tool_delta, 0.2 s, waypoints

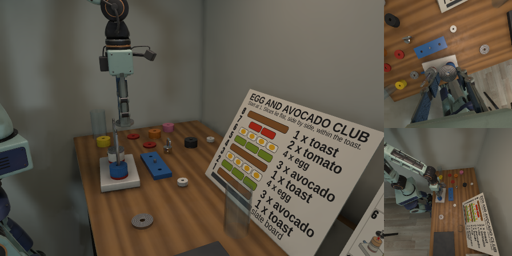R -188 244 773, 0 100 0, 30 0 -95, 50. Base. Camera 452, 0 34 94, 100 -1 0

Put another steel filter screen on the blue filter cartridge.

R475502501500499500489 B500500500
